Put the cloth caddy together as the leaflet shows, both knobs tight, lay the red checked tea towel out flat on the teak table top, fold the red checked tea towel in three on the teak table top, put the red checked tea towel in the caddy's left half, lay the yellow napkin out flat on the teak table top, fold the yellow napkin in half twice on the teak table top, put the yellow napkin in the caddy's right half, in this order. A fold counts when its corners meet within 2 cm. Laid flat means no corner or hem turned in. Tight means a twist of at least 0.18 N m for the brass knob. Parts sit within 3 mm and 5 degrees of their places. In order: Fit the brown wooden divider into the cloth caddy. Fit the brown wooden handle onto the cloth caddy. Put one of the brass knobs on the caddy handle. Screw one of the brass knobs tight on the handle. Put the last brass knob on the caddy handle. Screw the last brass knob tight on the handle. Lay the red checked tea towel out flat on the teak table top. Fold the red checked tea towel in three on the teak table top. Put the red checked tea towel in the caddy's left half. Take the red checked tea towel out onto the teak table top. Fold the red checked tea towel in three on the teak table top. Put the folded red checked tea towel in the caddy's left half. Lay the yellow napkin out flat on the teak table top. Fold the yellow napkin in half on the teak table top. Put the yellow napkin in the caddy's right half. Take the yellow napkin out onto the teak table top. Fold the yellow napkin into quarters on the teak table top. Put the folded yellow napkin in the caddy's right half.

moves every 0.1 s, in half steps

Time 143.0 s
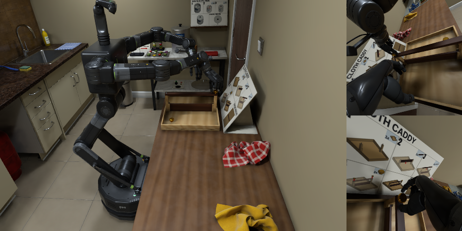C533 R558665582500600501583501445018t505524625i524569626m507545569r490541562l478540556e476612543 L529657626499600503454497589069t515495625i524411625m506411625r490459566l478461560e463603701

Rt488509499i511492500
Rt497509499i504492499
Rt505511500i497490499
Rt508511500i494489498
Rt509506500i495493498
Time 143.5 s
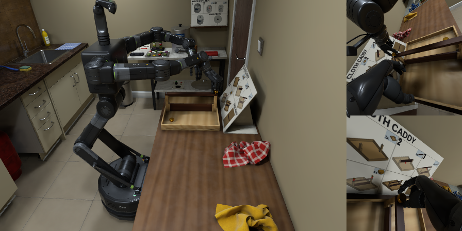C533 R558664582500600501583501445003t499534625i530560626m507545569r490541562l478540556e476612543 L529657626499600503454497589069t515495625i524411625m506411625r490459566l478461560e463603701

Ri495494498
Rt509505499i494495497
Rt510505499i494495497
Rt511505498i493495497
Rt512506498i493494498
